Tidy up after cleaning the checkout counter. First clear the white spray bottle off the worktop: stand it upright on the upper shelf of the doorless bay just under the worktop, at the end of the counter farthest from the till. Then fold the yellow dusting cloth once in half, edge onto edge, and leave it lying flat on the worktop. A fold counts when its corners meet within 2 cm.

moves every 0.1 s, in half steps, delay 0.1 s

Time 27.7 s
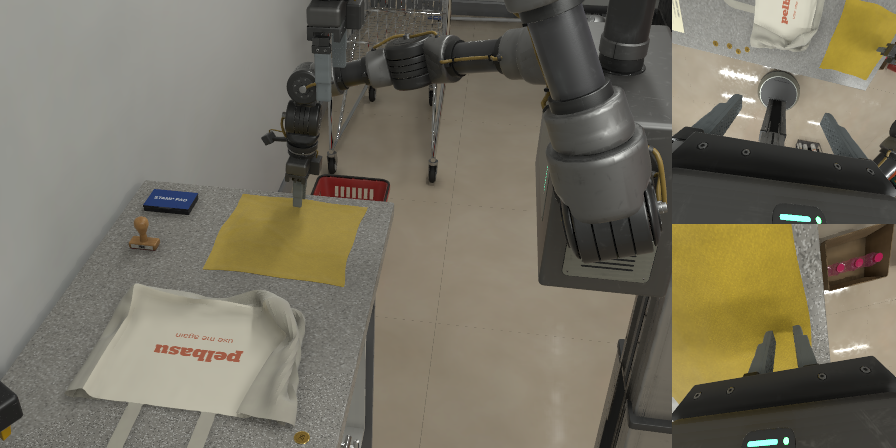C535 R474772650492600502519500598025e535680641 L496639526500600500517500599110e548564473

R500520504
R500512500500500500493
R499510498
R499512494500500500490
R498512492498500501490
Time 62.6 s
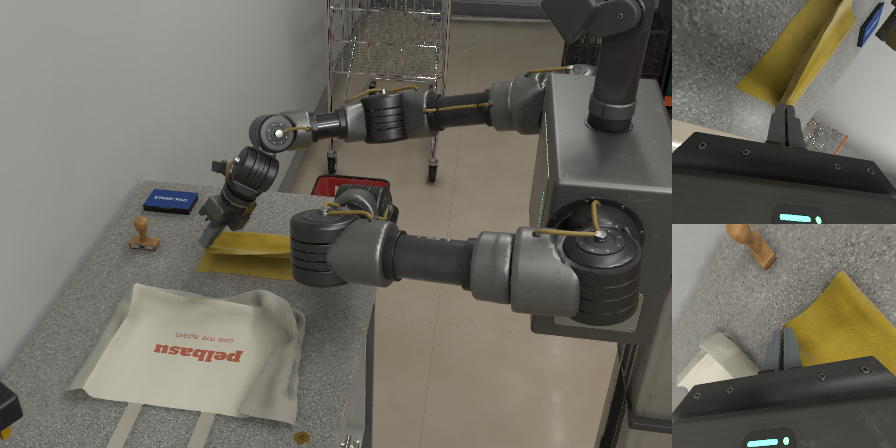C535 R427763595446584504554532578002e521702619 L495759584464570561466429561001e494686487

L501502497500498500500
R500500500498500501500 L500500500
R500498500
hold
hold
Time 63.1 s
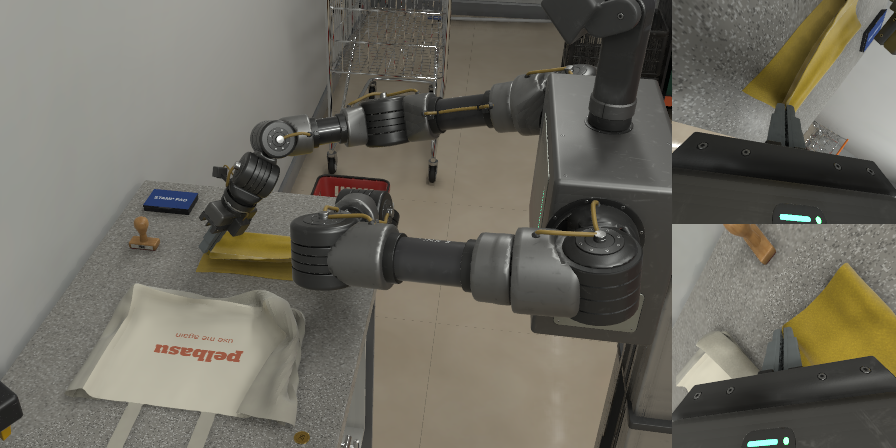C535 R427764594445584503554533577002e522703619 L495760583463571560465429561001e494687487

hold
R501502497 L500508496
R501504497 L500520491499498498500
R500510496499500503500 L501536484498496496500
R500512496 L499542480498496496500
R500516496 L499544480
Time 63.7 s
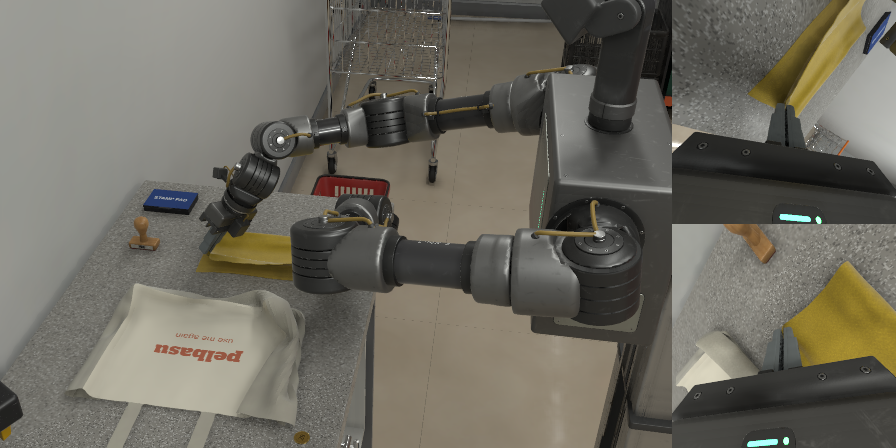C535 R427765594445583503554533577002e522704619 L495763582463571560463430561001e494689486

R500514496498500501500 L502538486
R499510494 L502528490
R500506496 L501520493500500500511
hold
L498500501500500500527
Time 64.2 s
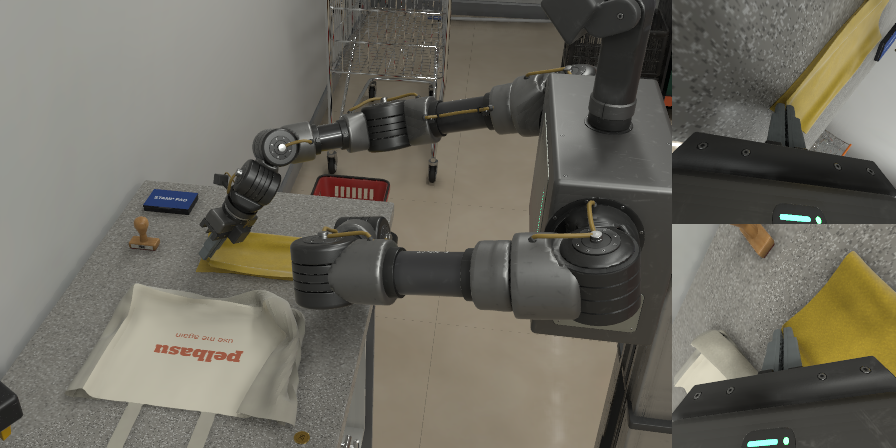C535 R427768593444583502554535577002e522705619 L495772579463572559462431561001e494695484

L495490509
L493490512
L494496510
hold
hold
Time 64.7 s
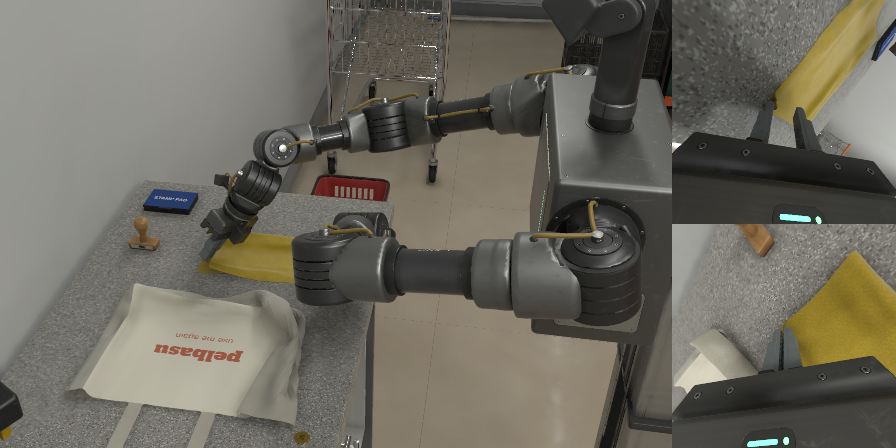C535 R427768593444583502554535577002e522706619 L494770580463572559462431561028e495693485

hold
hold
hold
L501502497493498494497
L503502496486496489500
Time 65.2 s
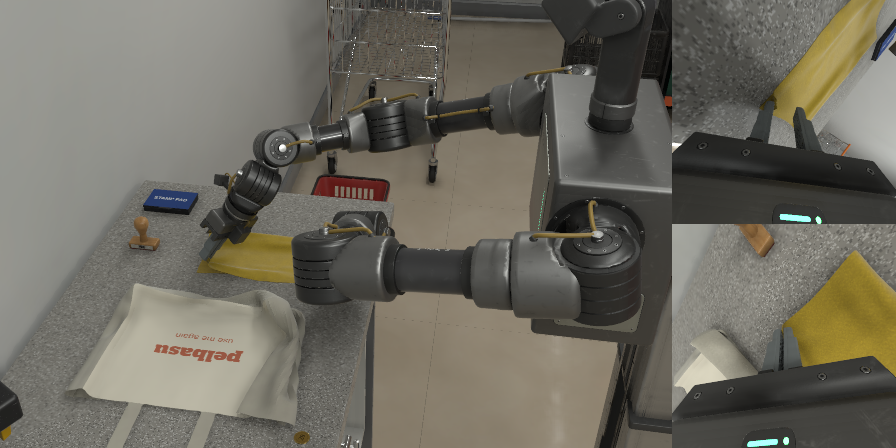C535 R427768593444583502554535577002e522706619 L494770581463572559462431561028e495693485

L503502496480494485500
L503502496474494483500
L501502497471494481500
L497502499470492479500
L498502501474492482500
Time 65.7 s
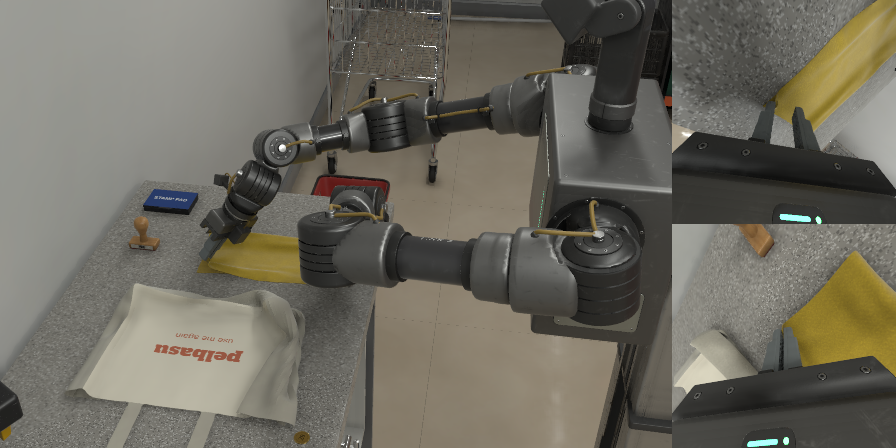C535 R427768593444583502554535577002e522706619 L494771580471585545452447570025e497689493

L500502500478494486500
L502500499488498493500
hold
hold
hold
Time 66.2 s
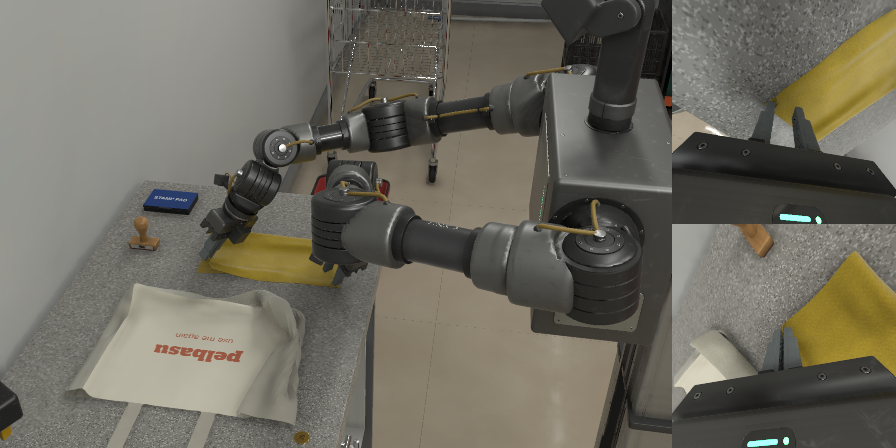C535 R427768593444583502554535577002e522706619 L494771580478593530445463575025e501686501

L500502500500500500497
L499506498
L499510498498502501500
L498510496498502501490
L502506495500500500500
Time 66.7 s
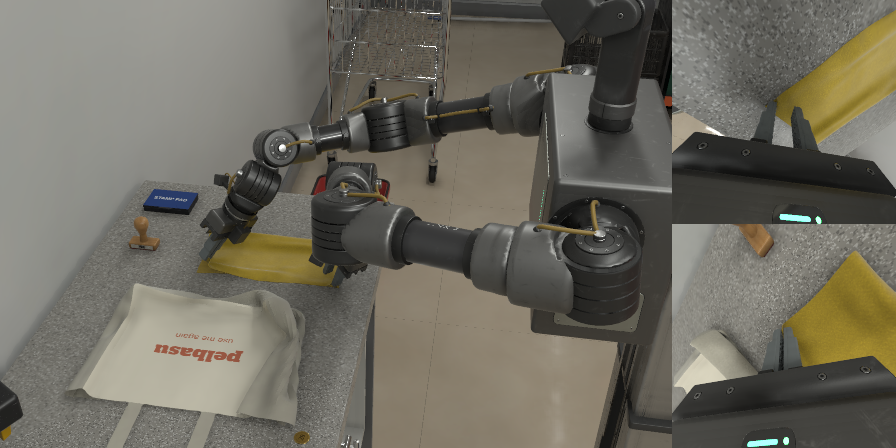C535 R427768593444583502554535577002e522706619 L494772580478593530445463575022e501687501

L505504491500498500488
L505504491
L504502494
L503502496
hold
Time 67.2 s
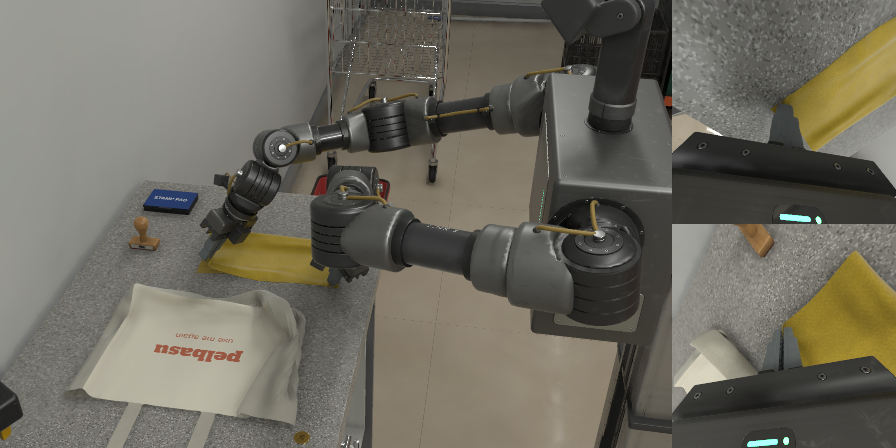C535 R427768593444583502554535577002e522706619 L495773578478593530445463575000e501688501

hold
hold
L500492500e499502498
L501484502
L500480504
L501482506
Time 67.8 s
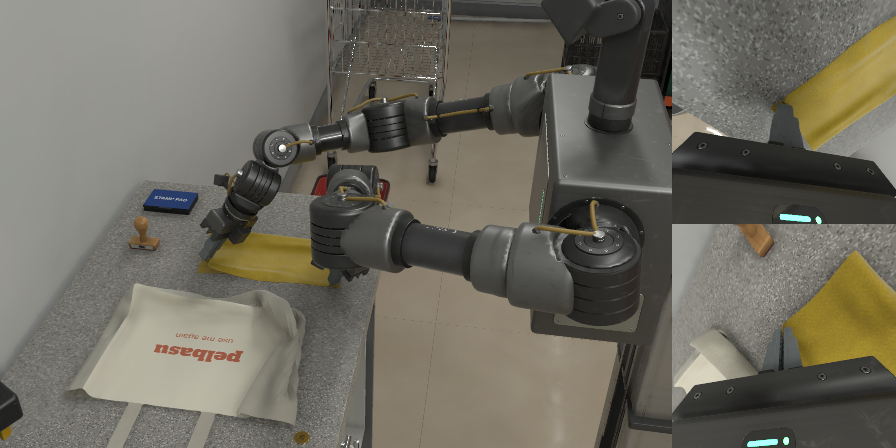C535 R427768593444583502554535577002e522706619 L495772578478593530445463575000e500688500

L502488504
hold
hold
hold
L500496500500500500528
L500492500
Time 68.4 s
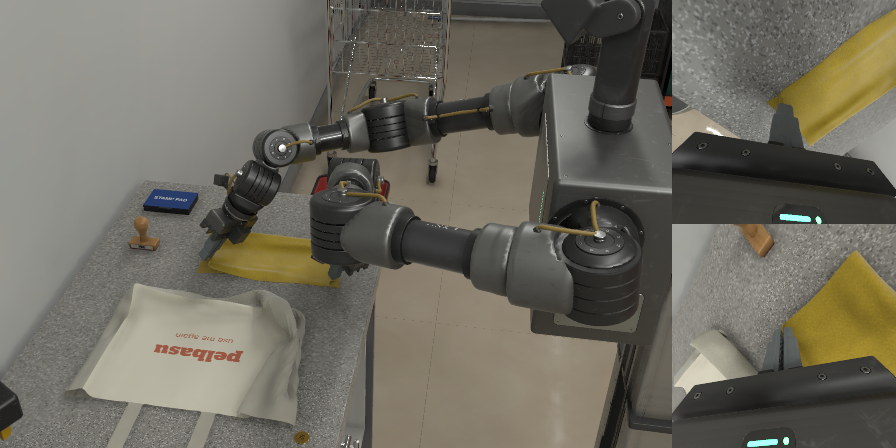C535 R427768593444583502554535577002e522706619 L495770579478593530445463575000e500686501

hold
hold
hold
hold
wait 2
L491500504496496495472
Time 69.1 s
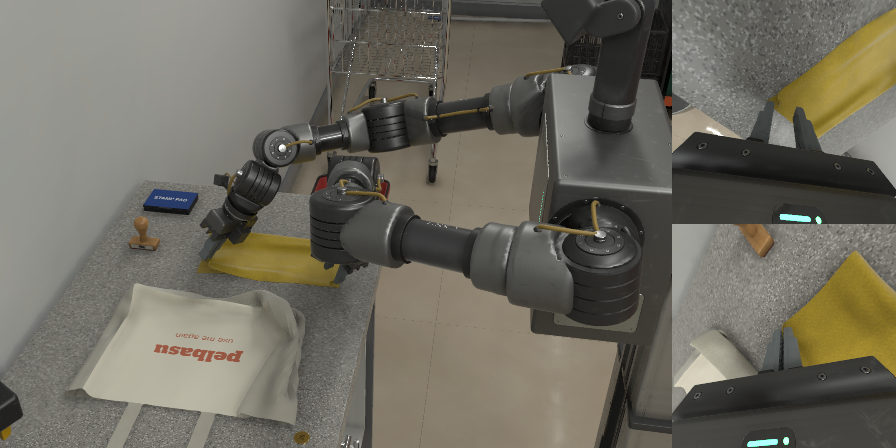C535 R427768593444583502554535577002e522706619 L495769579478593530445463575028e500686501

L482502509489490490500
L474506515484486485500
L476510516484486485500
L485518511489490490500e535518545
L496522502e519532517
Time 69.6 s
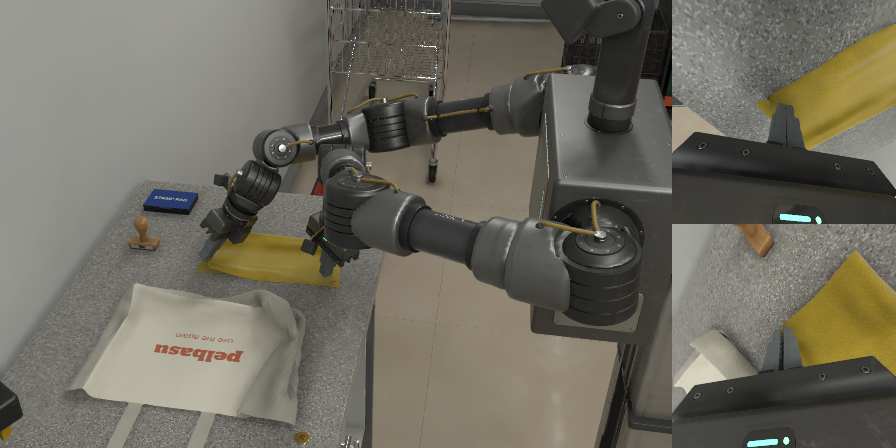C535 R427768593444583502554535577002e522706619 L490770581484597519436476573000e506685509

L506520490e501532493
L512510483
L517502481
L518500482
L515500486
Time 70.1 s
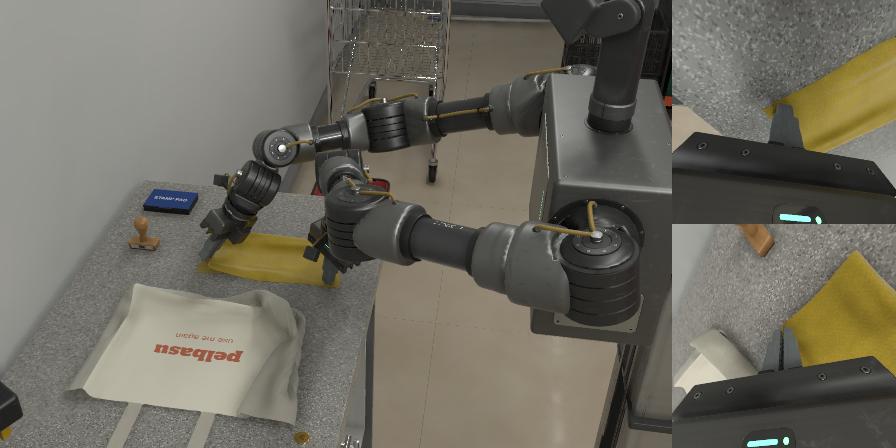C535 R427768593444583502554535577002e522706619 L492773579485597517435477573000e507690509

L512502488
L507502492
L505504496
hold
hold
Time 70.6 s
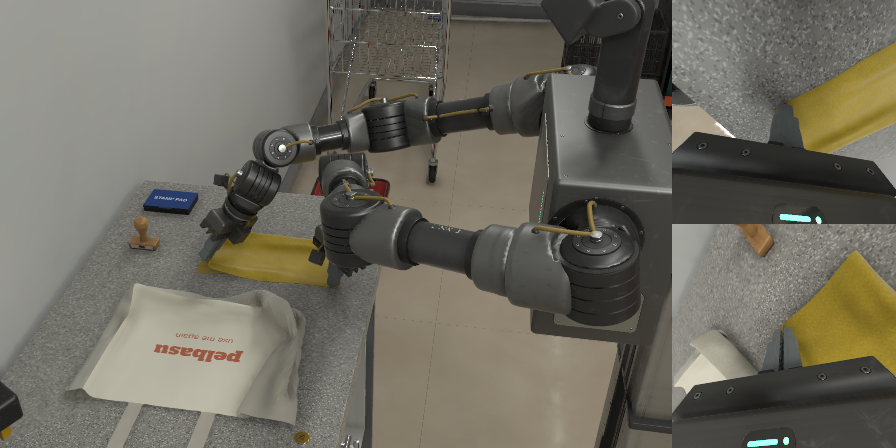C535 R427768593444583502554535577002e522706619 L495774577485597517435477573000e505691506

hold
hold
L500488500
L500472500500498500530
L500456500
L500450500500500500500
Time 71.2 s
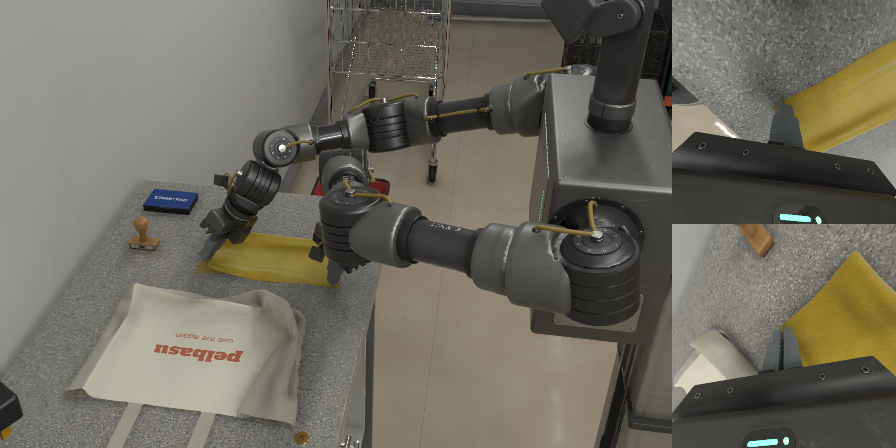C535 R427768593444583502554535577002e522706619 L494771577485597517435477572000e504690506

L500464500e495468498
hold
hold
hold
hold
hold
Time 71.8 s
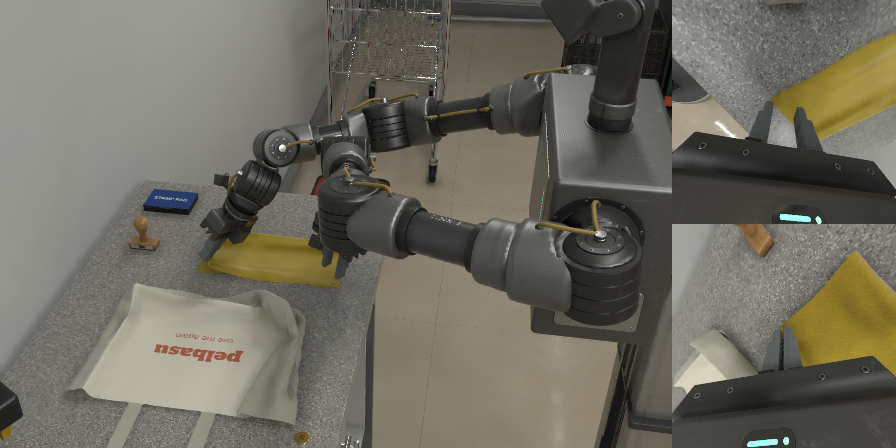C535 R427768593444583502554535577002e522705619 L494765577485597517435477572030e503684506

R499502498
R498506496
R497510495
R498512492502500499500
R497512493
R497512493
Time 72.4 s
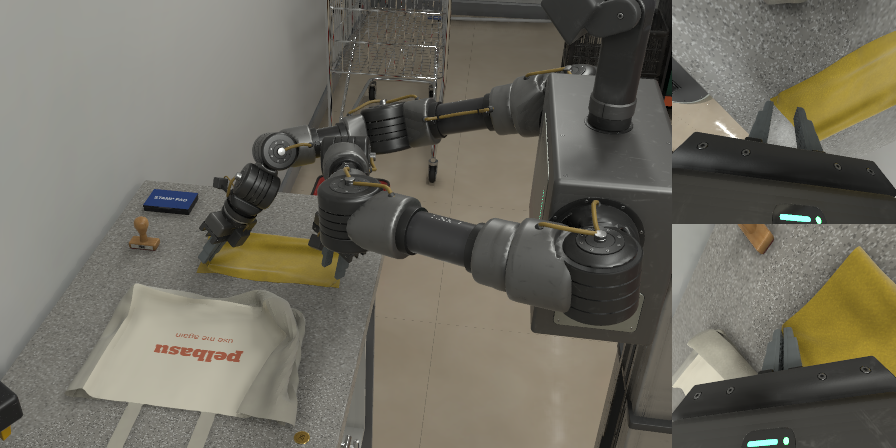C535 R427770592444583502554534577002e522706617 L494765577485597517435477572030e504684506

R498510496
R500508496500500500517
hold
hold
hold
